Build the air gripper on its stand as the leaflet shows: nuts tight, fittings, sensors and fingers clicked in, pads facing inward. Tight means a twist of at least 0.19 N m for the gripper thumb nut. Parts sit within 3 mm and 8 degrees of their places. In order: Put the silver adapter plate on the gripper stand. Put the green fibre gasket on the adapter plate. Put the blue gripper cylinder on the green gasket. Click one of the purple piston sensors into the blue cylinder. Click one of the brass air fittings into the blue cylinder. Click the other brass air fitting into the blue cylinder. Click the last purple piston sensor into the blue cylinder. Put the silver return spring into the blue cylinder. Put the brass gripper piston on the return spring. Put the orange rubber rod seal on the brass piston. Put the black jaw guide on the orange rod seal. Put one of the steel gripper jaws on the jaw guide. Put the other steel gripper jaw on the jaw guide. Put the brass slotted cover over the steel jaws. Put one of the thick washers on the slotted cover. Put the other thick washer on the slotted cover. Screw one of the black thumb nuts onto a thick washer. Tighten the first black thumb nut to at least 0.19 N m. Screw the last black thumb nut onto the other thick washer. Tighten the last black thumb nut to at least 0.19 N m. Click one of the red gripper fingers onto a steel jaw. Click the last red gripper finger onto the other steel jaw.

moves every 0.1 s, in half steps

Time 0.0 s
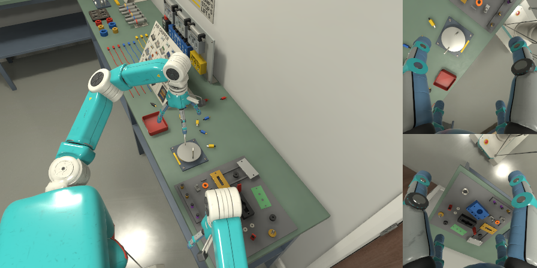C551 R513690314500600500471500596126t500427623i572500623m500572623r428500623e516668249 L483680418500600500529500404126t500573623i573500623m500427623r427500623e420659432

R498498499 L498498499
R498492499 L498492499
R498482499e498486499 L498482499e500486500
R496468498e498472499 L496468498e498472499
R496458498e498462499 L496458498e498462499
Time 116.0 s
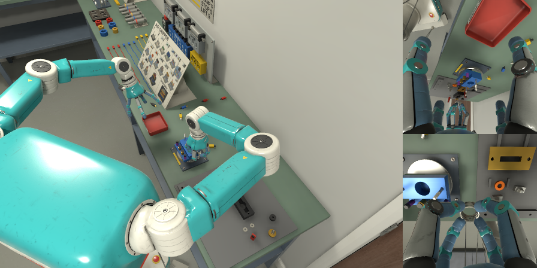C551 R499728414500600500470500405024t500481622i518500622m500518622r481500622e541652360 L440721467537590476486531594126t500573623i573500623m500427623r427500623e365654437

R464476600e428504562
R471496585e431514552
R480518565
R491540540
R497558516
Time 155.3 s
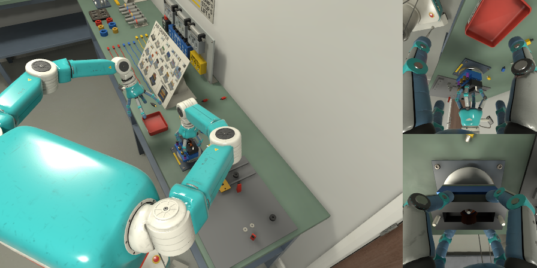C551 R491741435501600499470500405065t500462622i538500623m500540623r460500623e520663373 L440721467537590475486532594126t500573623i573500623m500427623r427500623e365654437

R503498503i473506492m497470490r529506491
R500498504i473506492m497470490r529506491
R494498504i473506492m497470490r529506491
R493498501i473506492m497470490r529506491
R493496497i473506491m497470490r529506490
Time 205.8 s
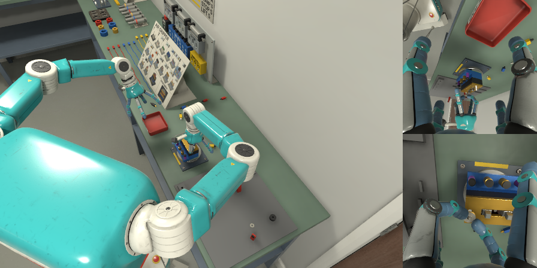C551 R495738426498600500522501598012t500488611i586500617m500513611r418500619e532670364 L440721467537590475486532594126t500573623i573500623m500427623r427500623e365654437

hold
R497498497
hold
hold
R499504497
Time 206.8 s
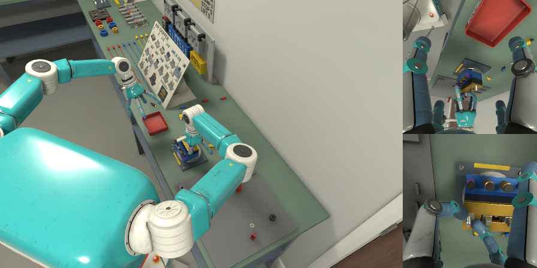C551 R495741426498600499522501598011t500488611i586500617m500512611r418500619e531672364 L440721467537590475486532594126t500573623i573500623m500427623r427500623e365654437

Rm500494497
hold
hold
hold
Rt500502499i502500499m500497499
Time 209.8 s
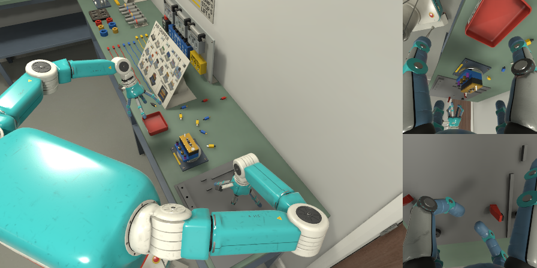C551 R542742369499600500547500589024t500482611i593500611m500518611r410500614e563659309 L440721467537590475486532594126t500573623i573500623m500427623r427500623e365655437

R574520408500512500500
R566514416501512498500
R552508431499508497500
R534502454498504499500
R518498475500504500500
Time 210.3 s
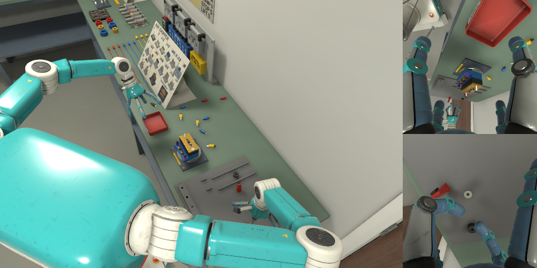C551 R555745351500600500553500585024t500482611i593500611m500518611r410500614e562650293 L440721467537590475486532594126t500573623i573500623m500427623r427500623e365655437

hold
hold
hold
hold
R498506499t500498500m500502500
R495518498
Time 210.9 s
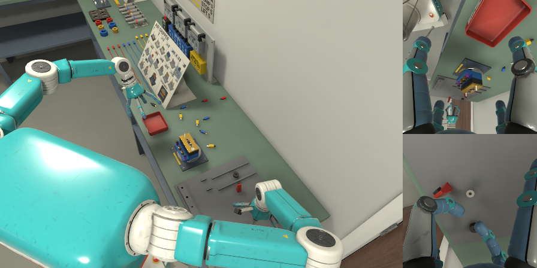C551 R556746351500600500554500584024t500481611i593500611m500519611r410500614e562650292 L440721467537590475486532594126t500573623i573500623m500427623r427500623e365655437

R493534497e502516514
R492544499e502526516
R494550499
R495552498
R496542498
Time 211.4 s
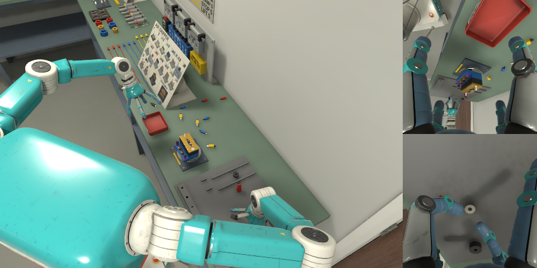C551 R554759351500600500554500584027t500480611i593500611m500520611r410500614e563658296 L440721467537590475486531594126t500573623i573500623m500427623r427500623e365655437

R498528499
R498516499
R498510499
Rr496500496
R499502497i505500496r496500496
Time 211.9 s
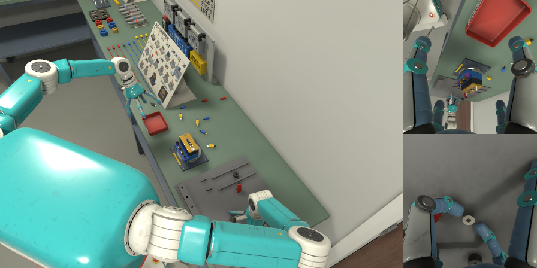C551 R554763351501600500554500584027t500480611i594500611m500520611r409500613e562662297 L440721467537590475486531594126t500573623i573500623m500427623r427500623e365655437

Rt500500501r495500496
Ri502500498r495500495
Rt500503501m500497501r495500495
R503502497t500504501m500496501r497500497
R508500497t500504501m500496501
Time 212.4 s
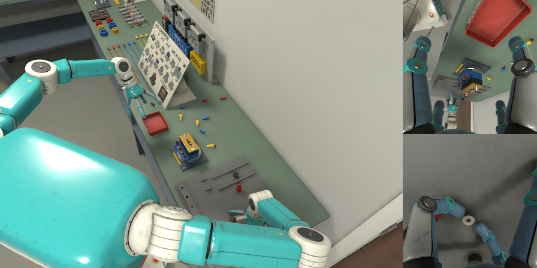C551 R554764351500600500554500584022t500483610i597500608m500518610r406500611e562662297 L440721467537590475486532594126t500573623i573500623m500427623r427500623e365655437

R508500497t500503501m500496501
Rt500503501m500496501
Rt500503501m500496501
Rt500504501m500496501
Rt500499500m500499500r498500498
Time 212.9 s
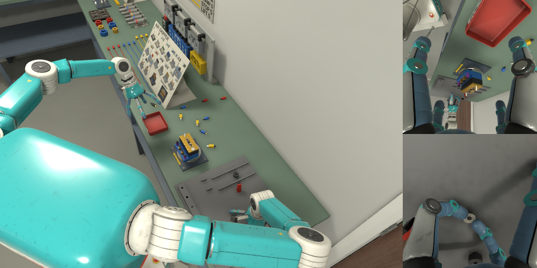C551 R555763351500600500554500584012t500487611i596500608m500513611r406500611e562662297 L440721467537590475486532594126t500573623i573500623m500427623r427500623e365655437

Rt500501498i497500503m500496497r499500499
Rt500502497i495500504m500495496r502500502
R500492496t500503498i495500504r504500503
R498480495i495500504m500496498r505500504
R498458499t500503499i495500504
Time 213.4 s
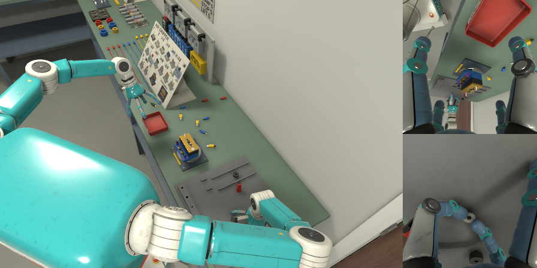C551 R555762350500600500554500584011t500487610i592500612m500512610r410500614e562661296 L440721467537590475486532594126t500573623i573500623m500427623r427500623e365655437

R495438506i495500504r504500503
R484430521500498500500i494500504
R470432537500494500500
R452444559500492500500
R436458581500492500500i496500502m500495497
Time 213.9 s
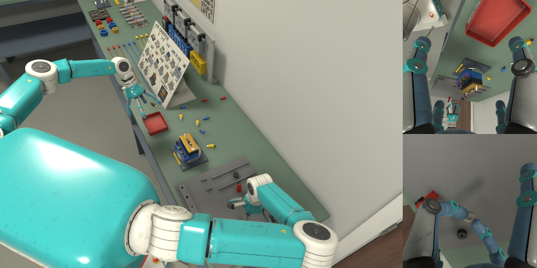C551 R549746359500600500551500586011t500488610i585500617m500512610r413500616e563655299 L440721467537590476486531594126t500573623i573500623m500427623r427500623e365655437

R425470594500490500500e497532586
R419476602500488500500i496500502
R420476600500488500500
R422476597500490500500
R424476597500490500500
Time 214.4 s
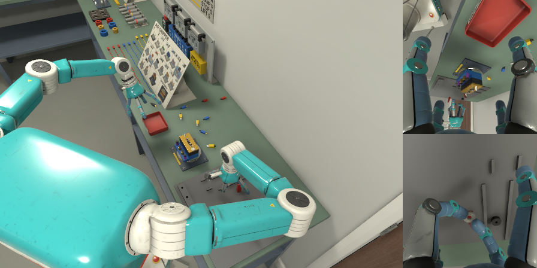C551 R528740386500600500542500591011t500487611i580500619m500512610r414500617e559664325 L440721467537590476486531594126t500573623i573500623m500427623r427500623e365654437

R422480601502488501500
R424480602502488501500
R427478601500490500500e438506604
R422476601500490500500e428498603
R418474601503488499500e419496598
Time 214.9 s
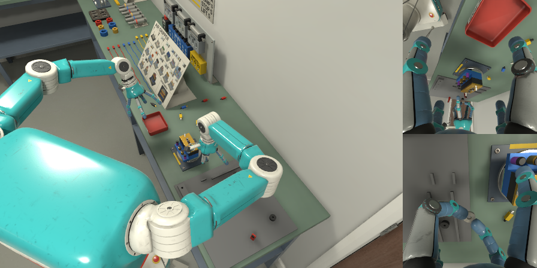C551 R507735414500600499532501595011t500487611i580500620m500512610r414500617e544668353 L440721467537590475486531594126t500573623i573500623m500427623r427500623e365654437

R419474602503488499500
R423476599500488500500
R430484589500490500500
R439498573503492499500
R458510549
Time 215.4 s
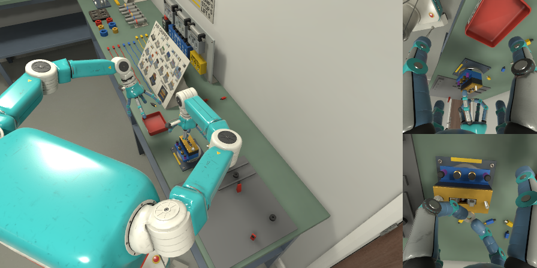C551 R488731440500600499523501597011t500487611i580500620m500512610r414500617e517667375 L440721467537590475486532594126t500573623i573500623m500427623r427500623e365655437

R476514529502498501500
R491514511
R497510503
hold
hold
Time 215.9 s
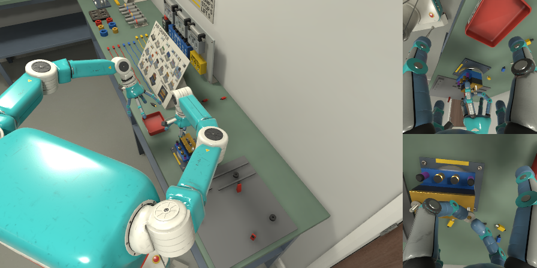C551 R484734444500600500522500598011t500487611i580500620m500512610r414500617e510668377 L440721467537590475486532594126t500573623i573500623m500427623r427500623e365655437

hold
R503502499500500500500
R506506501497500501500
R504508502t500504497i499500501m500496498
R500506500
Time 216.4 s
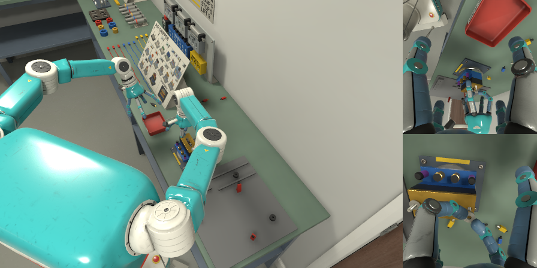C551 R485736445499600499522501598011t500487611i580500620m500512610r414500617e508669378 L440721467537590475486532594126t500573623i573500623m500427623r427500623e365655437

R499508497
R499510497
hold
hold
hold
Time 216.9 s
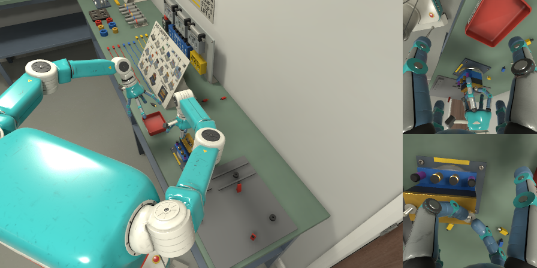C551 R485738445499600499522501598011t500488610i579500621m500512611r414500617e508670378 L440721467537590475486532594126t500573623i573500623m500427623r427500623e365655437

R499502497
R501506498
R500510500
R498508499
R498504499
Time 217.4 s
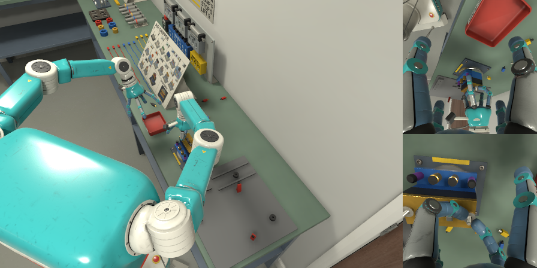C551 R485740445499600499522501598011t500488610i579500621m500512611r414500617e507671378 L440721467537590475486532594126t500573623i573500623m500427623r427500623e365655437

Rt500503499m500495497
hold
hold
R499498497t500502499m500498499
Rt500500499m500501500
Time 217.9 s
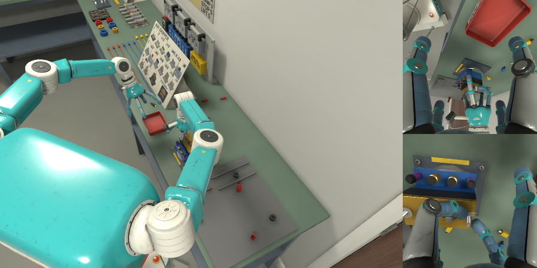C551 R485741445499600499522501598011t500488611i579500621m500512611r414500617e506671378 L440721467537590475486532594126t500573623i573500623m500427623r427500623e365655437

Rt500498499m500502500
Rt500497500m500503500
Rt500495500i505500497m500506500r497500498
Ri510500493r494500495
Rt500497500i511500493
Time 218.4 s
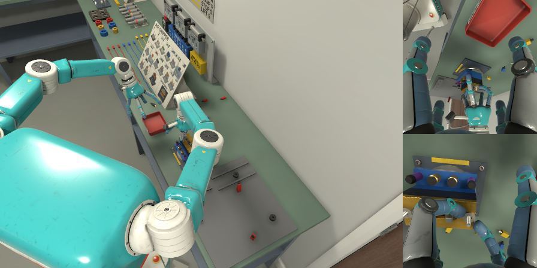C551 R485741445499600499522501598020t500483610i583500618m500517611r411500615e506671377 L440721467537590475486532594126t500573623i573500623m500427623r427500623e365655437

Rt500499501i511500492
Ri508500494
R501496498i506500495
R500484500
R500462500
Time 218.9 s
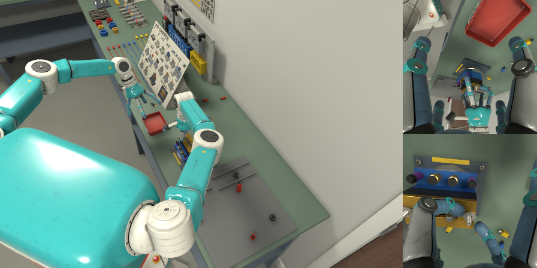C551 R485740445499600499522501598023t500482611i595500609m500518611r411500615e507671378 L440721467537590475486532594126t500573623i573500623m500427623r427500623e365655437

R500450500
R498450499
R496462498
Re504484502
R499494497
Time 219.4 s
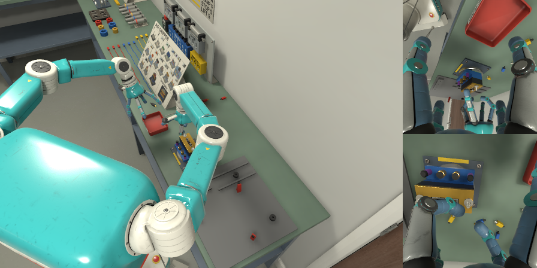C551 R485730445499600499522501598023t500482611i596500609m500518611r411500615e510666378 L440721467537590475486532594126t500573623i573500623m500427623r427500623e365655437

hold
hold
hold
Rm500500501r493500494
Rt500494505i497500503m500506506r496500497
Rt500478512i490500508m500523513r504500502
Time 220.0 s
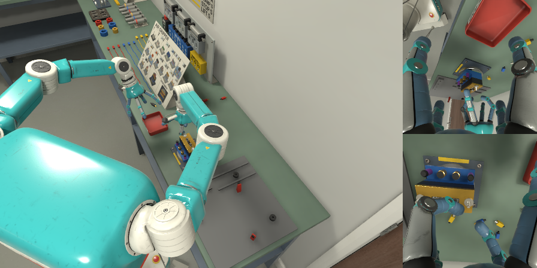C551 R485730445499600499522501598030t500478615i595500610m500522615r409500613e510665378 L440721467537590475486532594126t500573623i573500623m500427623r427500623e365655437

Rt500458513i482500512m500539513r513500508
Rt500458507i480500512m500545506r517500509
Rt500468499m500534499
hold
Rt500493498
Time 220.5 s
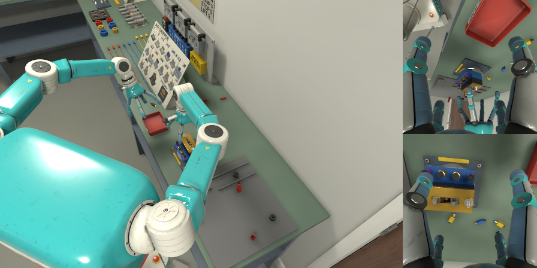C551 R485730445499600499522501598126t500429623i574500623m500571623r426500623e510665378 L440721467537590475486532594126t500573623i573500623m500427623r427500623e365655437

hold
R499496497t500504500i495500500m500496500r505500500
R499490497500498500500t500513500i487500500m500488500r513500500
R504484495500496500500m500488500r512500500
R518482484500490500500t500509500i490500500m500489500r512500500
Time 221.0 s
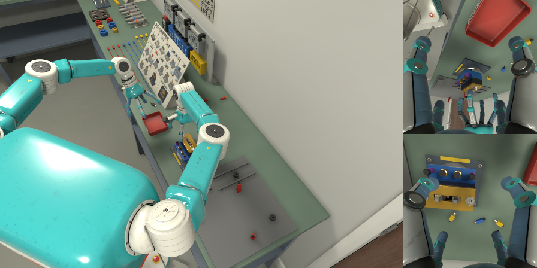C551 R486728444499600499519501598108t500440623i561500624m500560623r439500623e511665378 L440721467537590475486532594126t500573623i573500623m500427623r427500623e365655437

R534484469500482500500t500506500i489500500m500489500r512500500
R558494449500472500500t500505500i489500500m500489500r512500500
R573502434500462500500t500505500i489500500m500489500r512500500
R583510421499454502500t500506500i489500500m500489500r512500500
R585516413499452502500t500507500i489500500m500488500r512500500
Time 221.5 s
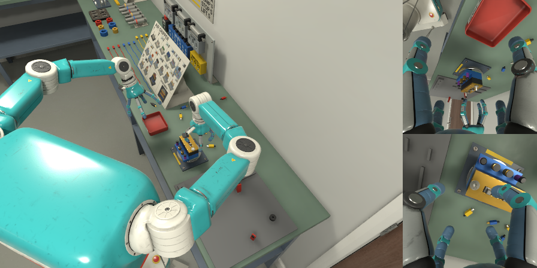C551 R504729428499600499486501599083t500449624i546500624m500544623r457500623e532665366 L440721467537590475486532594126t500573623i573500623m500427623r427500623e365655437

R587520412502452501500t500508500i489500500m500488500r512500500
R591520414502450501500t500509500i488500500m500488500r512500500e578496414
R592520412500450500500t500509500i487500500m500488500r512500500e570486413
R590518411500452500500t500511500i492500500m500494500r505500500
R589518413500450500500t500512500i494500500m500495500r505500500
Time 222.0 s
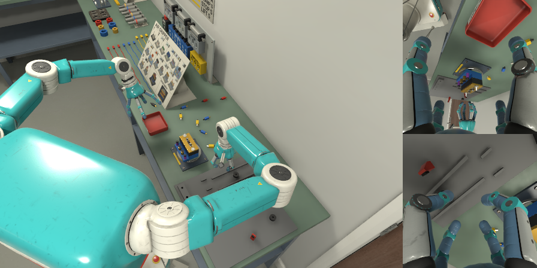C551 R529735404499600500443500582053t500463624i530500624m500530624r471500623e553664341 L440721467537590475486532594126t500573623i573500623m500427623r427500623e365655437

R588516416500450500500t500512500i496500500
R585518417500452500500t500509497i484500495m500484495r515500495
R588520416500450500500t500504500i498500500m500499500r501500500
R589520413500450500500t500501500i502500500
R592520407500450500500
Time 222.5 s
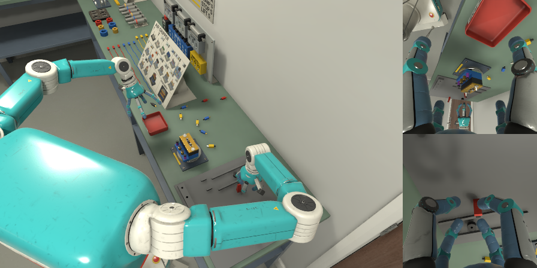C551 R553741381499600500412499548039t500473623i525500623m500525623r475500623e562659317 L440721467537590475486532594126t500573623i573500623m500427623r427500623e365655437

R591518409500450500500
R587514414500452500500m500501500e506472437
R580510424500456500500e502474451
R569508434500462500500
R549504454501472498500
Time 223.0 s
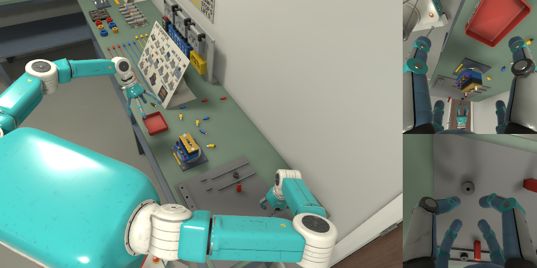C551 R574746360499600500401499510040t500473623i527500623m500527623r474500623e563653301 L440721467537590475486532594126t500573623i573500623m500427623r427500623e365654437

R528500471501482498500
R513496486500492500500
hold
hold
hold
R497506501
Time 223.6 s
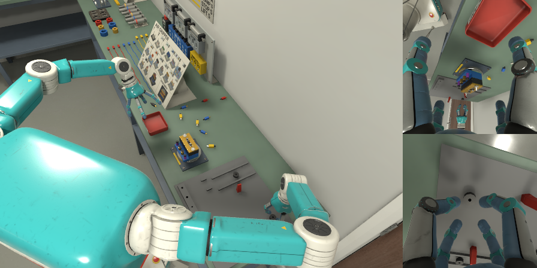C551 R577746357499600500400499504040t500473623i527500623m500527623r474500623e563652298 L440721467537590475486532594126t500573623i573500623m500427623r427500623e365655437

R497518503
R498534505501500498500
R498546505
R498544504
R499534502
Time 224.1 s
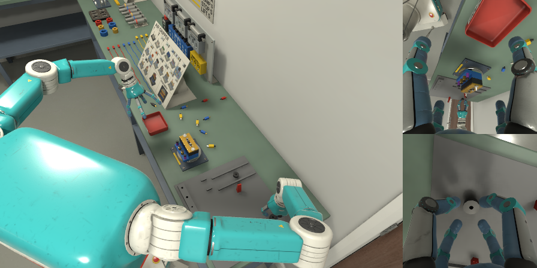C551 R576756359500600500400500504040t500473623i527500623m500527623r474500623e563659302 L440721467537590475486532594126t500573623i573500623m500427623r427500623e365654437

R500520500
R499508497
hold
R498498499
hold
hold
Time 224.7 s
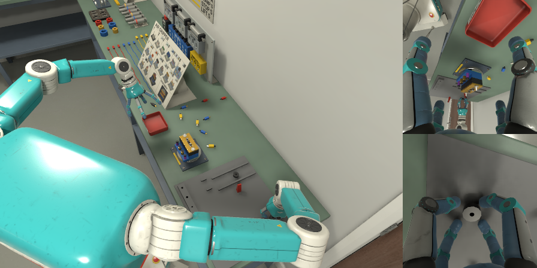C551 R576759359500600500400500504040t500473623i527500623m500527623r474500623e563661303 L440721467537590475486532594126t500573623i573500623m500427623r427500623e365654437

R501494494t500504500i496500500m500495500r504500500
R501492487t500511500i490500500m500489500r505500500
Rm500495500r505500500
R500496496t500505500i495500500m500494500r505500500
Rt500502500i496500500r505500500
